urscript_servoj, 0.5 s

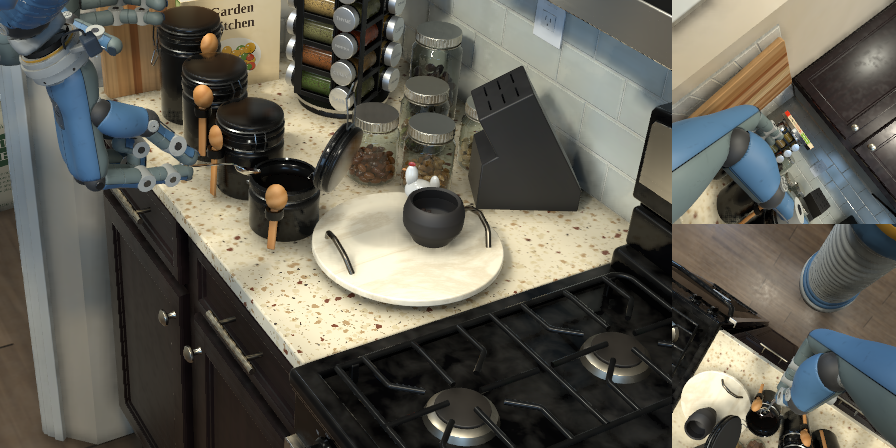R joints 119 6 57 112 80 63 105, 647 -8 1088, 90 -3 -44, -44 -8 -89, 0, tips 27 63 198, 30 85 200, 11 72 101, -19 69 90. L joints 118 46 14 126 -37 82 52, 702 307 1175, 74 -68 -2, -68 -73 -9, 154, tips 26 17 196, 37 -167 199, 7 -168 200, -22 -169 194. Torso joints 380. Camera 129 -1282 1891, 44 71 -55, 87 -50 5
servoj([2.0713, 0.1073, 0.9887, 1.9485, 1.3889, 1.0922, 1.8305]) # right
rq_move(255) # right
set_thumb([0.027, 0.063, 0.198]) # right
set_index([0.030, 0.085, 0.200]) # right
set_middle([0.011, 0.072, 0.101]) # right
set_ring([-0.019, 0.069, 0.090]) # right
servoj([2.0513, 0.7969, 0.2423, 2.2056, -0.6446, 1.4375, 0.9051]) # left
rq_move(0) # left
set_thumb([0.026, 0.017, 0.196]) # left
set_index([0.037, -0.167, 0.199]) # left
set_middle([0.007, -0.168, 0.200]) # left
set_ring([-0.022, -0.169, 0.194]) # left
set_torso([0.380])

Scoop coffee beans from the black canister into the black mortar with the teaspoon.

servoj([1.9606, 0.1961, 1.1707, 1.5378, 1.9220, 1.2006, 1.2559]) # right
set_thumb([0.031, 0.082, 0.191]) # right
set_index([0.033, 0.066, 0.193]) # right
servoj([2.0522, 0.7987, 0.2405, 2.2051, -0.6470, 1.4361, 0.9070]) # left
